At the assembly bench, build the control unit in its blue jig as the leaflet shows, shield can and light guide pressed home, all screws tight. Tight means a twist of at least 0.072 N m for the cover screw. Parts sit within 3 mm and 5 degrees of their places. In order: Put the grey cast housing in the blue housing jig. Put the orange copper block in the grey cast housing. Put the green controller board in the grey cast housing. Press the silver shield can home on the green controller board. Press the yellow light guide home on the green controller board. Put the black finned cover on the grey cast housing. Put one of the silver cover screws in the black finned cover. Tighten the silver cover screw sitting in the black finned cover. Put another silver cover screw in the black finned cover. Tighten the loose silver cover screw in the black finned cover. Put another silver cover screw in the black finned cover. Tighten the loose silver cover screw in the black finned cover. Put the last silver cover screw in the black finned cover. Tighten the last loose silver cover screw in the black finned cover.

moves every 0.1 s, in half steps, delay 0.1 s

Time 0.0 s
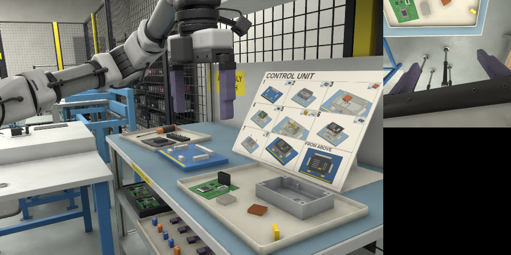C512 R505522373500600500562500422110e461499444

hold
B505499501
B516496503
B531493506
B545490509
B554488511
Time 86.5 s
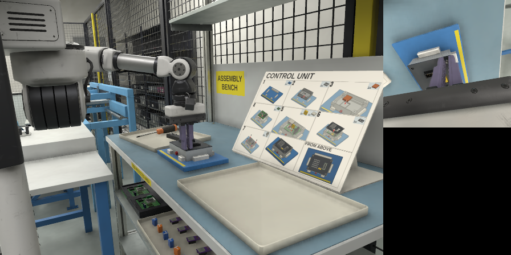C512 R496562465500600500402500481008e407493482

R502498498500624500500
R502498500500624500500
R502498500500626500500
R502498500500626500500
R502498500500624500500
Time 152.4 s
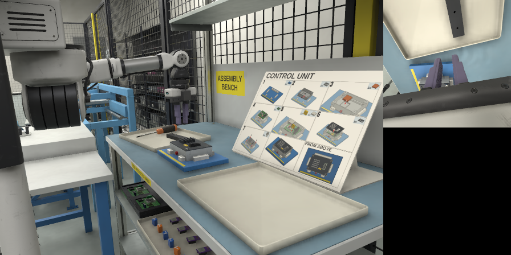C512 R490553527500600500571500570020e411503485

R473504566500402500500
R476502562500404500500
R480502558502408500500
R483510553502422500500
R485520547502442500500
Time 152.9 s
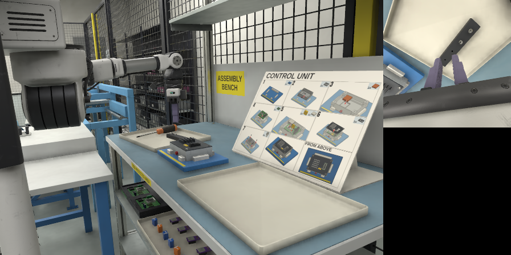C512 R484555543500600499492501600020e415503486

R489538531502470500500
R494550516502490500500
R495546506
R498534502
R500520500
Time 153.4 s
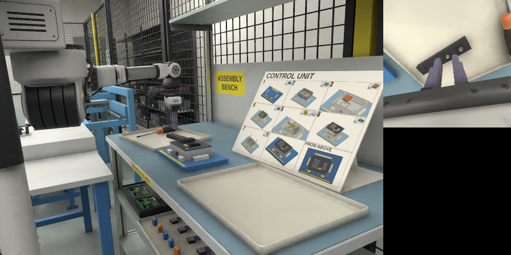C512 R481565549500600500472500596020e416508487

hold
hold
hold
R504506500
R506512501
R506514501
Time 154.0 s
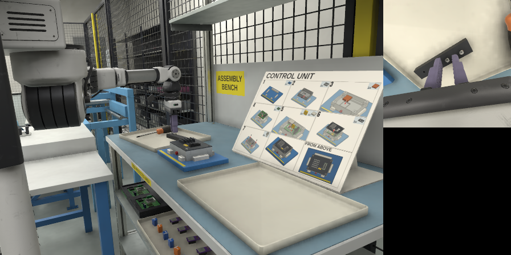C512 R482567549500600500472500596020e416509487

R504512500500500500480
hold
hold
hold
hold
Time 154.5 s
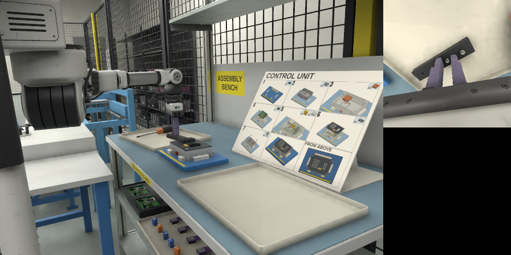C512 R483569549500600500472500596008e417510487

hold
R500482498
R500460496
R503438486
R507428475500496500500
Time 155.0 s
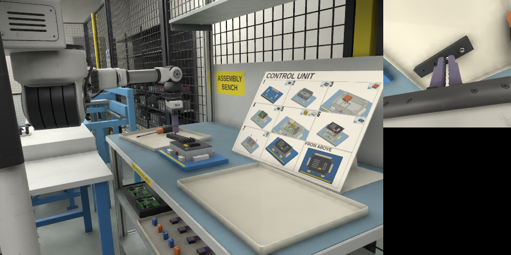C512 R483564549500600500472500596007e416506487

R514440457500478500500
R522462442500452500500
R529480429498426500500
R534488417498408500500
R537488405498400500500e487482493
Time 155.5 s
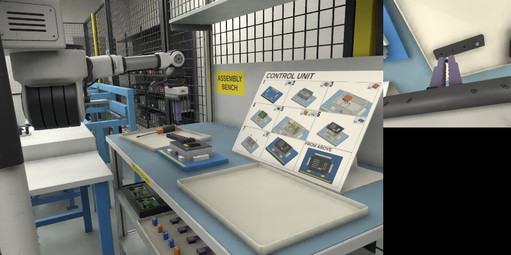C512 R488552534500600501436500577007e412498485

R538488395498398500500
R541490389500400500500
R545490386500400500500
R547490386498398500500
R549490386498396500500
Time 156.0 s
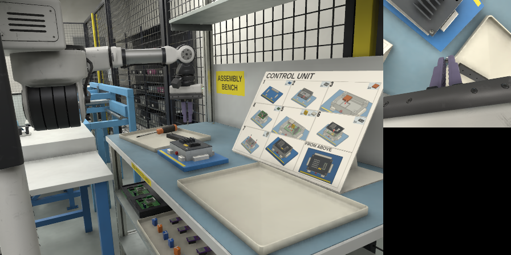C512 R499549506500600501400500495007e412490483

R547488386498396500500
R543488388498396498500e535456491
R535496405498406498500e532488501
R531508427498422500500e531504507
R523526452498452500500e525510509
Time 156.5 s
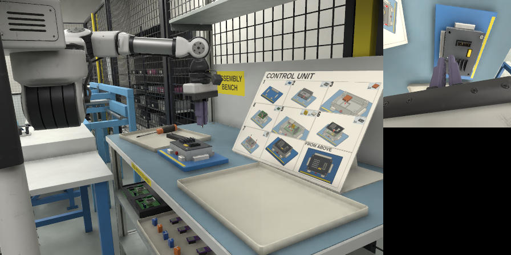C512 R510547478500600500441500419007e421483482

R513542471500480500500e517512508
R505544486e509520509
R502536496e503516506
R500524500
R500512500
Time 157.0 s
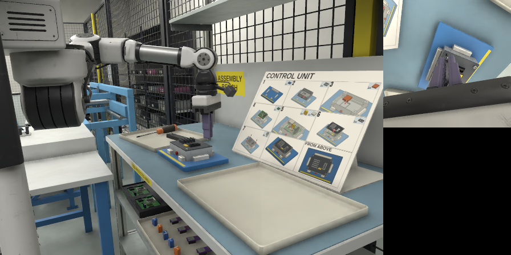C512 R512557473500600500454500411007e423486483

R500504500
R500502500
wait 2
R500500500
hold
R502502504
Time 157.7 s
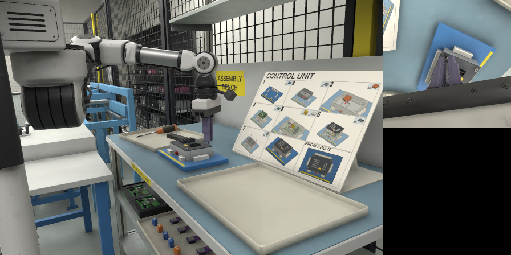C512 R512558473500600500454500411007e423486484

R502506504
R500508502
R498510500
R500510500
R500510500
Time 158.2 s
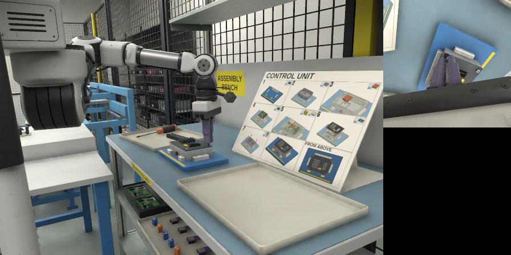C512 R512560473500600500454500411007e424487484

R500510500
hold
R500500500
hold
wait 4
R500500498500550500500
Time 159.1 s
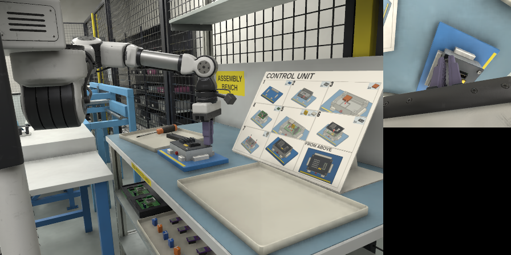C512 R512561473500600500454500411007e424488484

R500502498498600500500
R500504498498620500500
R500504498500622500500
R500504498500624500500
R500504498500624500500
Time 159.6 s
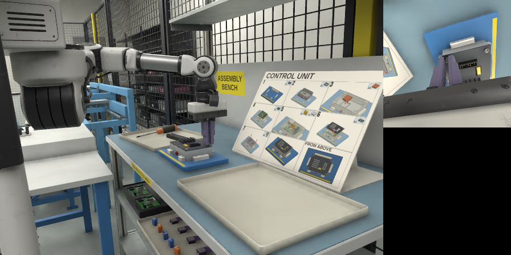C512 R512561473500600500402500481007e423494486

R500504498500624500500e497536508
R500504498500624500500
R500504498498624502500
R500506496500622502500
R500504496500622500500
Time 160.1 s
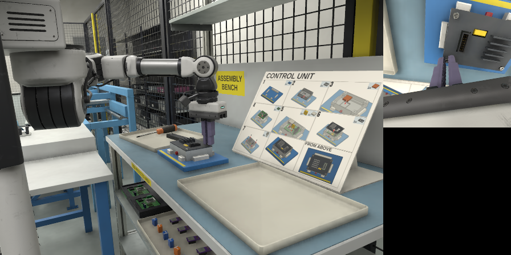C512 R513561473500600500441500581007e423500487

R500504496498624500500
R500504496498624502500
R500504496500624502500
R500504496500624500500
R500504496498624500500
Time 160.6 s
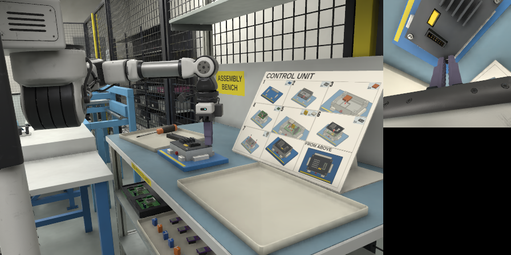C512 R513561473500600501547499588007e423505488

R500504496498624500500e502524502
R498504496500624500500
R498504496500624502500
R498504496500624502500
R498502496498624502500
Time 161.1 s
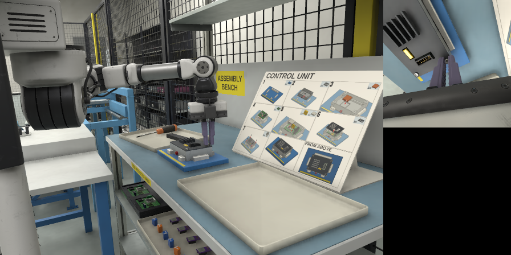C512 R512561473500600501600500496007e423509488

R498502498498624502500
R498502498500624502500
R498502498500624500500
R498502498500624500500e502516500
R498502500500616502514
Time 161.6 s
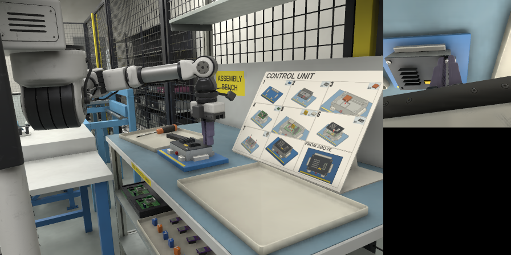C512 R512561473501600500539500408007e423512488

R498502498500580502505
hold
R498502498500464500500
R502500500500408500500
R502498500500382500500
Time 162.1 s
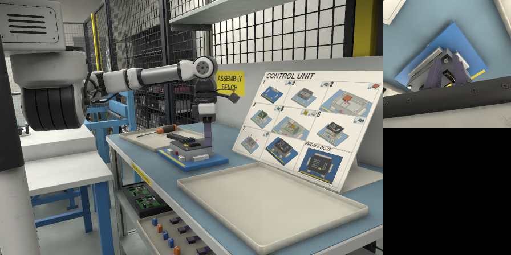C512 R512561473500600500515500401012e423512488

R502498500500378500500e502492500
R500500500500378500500
R500500500500378500500
R500500500500378500500
R500500500500376498500
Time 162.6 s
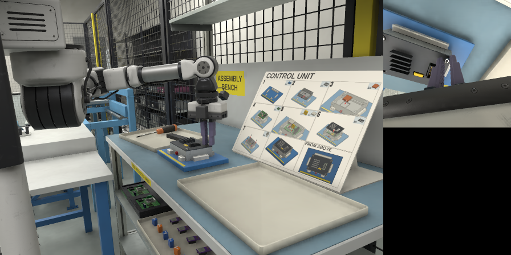C512 R512561473500600501595500470012e424509488

R500500500500376498500
R500500500498378500500e496494500
R500500500498378500500
R500500500500378500500
R502500502500378500500
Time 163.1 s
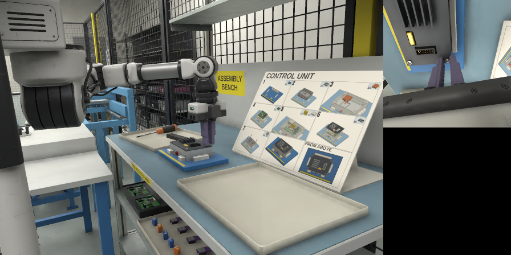C512 R512561473500600500568500573012e423505488

R502500502500378500500
R500500500500378500500
R500500498500378500500e498486498
R498500498500376500500
R498500500500376500500
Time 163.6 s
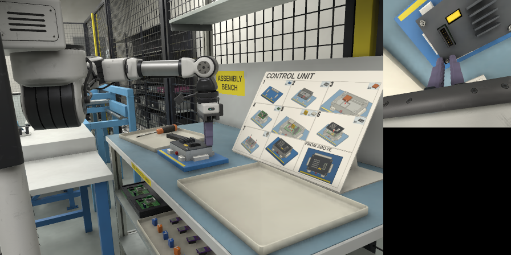C512 R512561473500600500464500593012e423501487

R498500500500378500500
R500500500500378500500
R500500500500378500500e500480496
R502498500500378500500
R500500500500378500500
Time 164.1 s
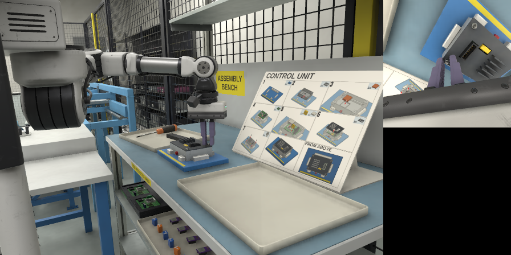C512 R512561473500600500400500508012e423495486

R500500502500378500500
R500500502500378500500e503478494
R500498500500384500488
R500500498500420500500
R500502500500462500500
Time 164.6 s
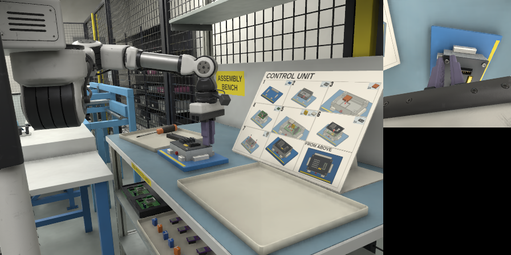C512 R512561473500600500446500416012e424488484

R500502500500488500500
hold
hold
hold
hold
R500500498500550500500
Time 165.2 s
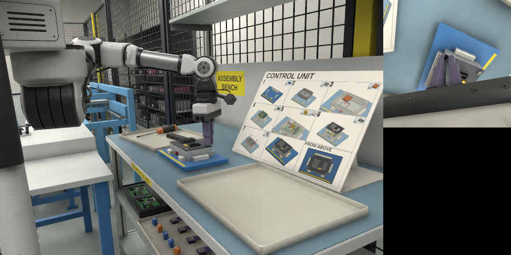C512 R512561473500600500454500411008e424488484

R500500498500600500500
R500500498500622500500
R500500498500624500500
R500500498500622500500e499534508
R500500498500622500500
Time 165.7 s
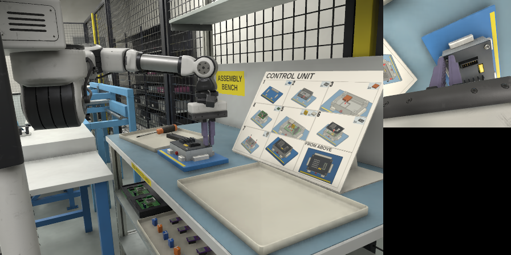C512 R512561473500600500400500493008e423494486

R500500498500624500500
R500500498500624500500
R500500498500624500500
R500500498500624502500
R500500498500624502500
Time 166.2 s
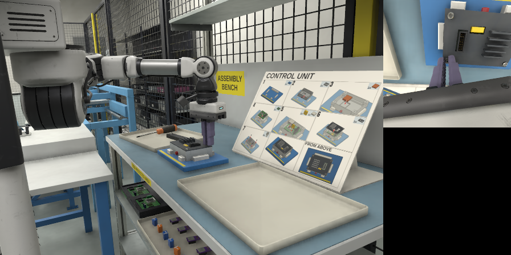C512 R512561473500600500450500587008e423500487

R500500498500624500500
R500500496498624500500e500526504
R500500496500622500500
R500500498500622500500
R498500498498624500500
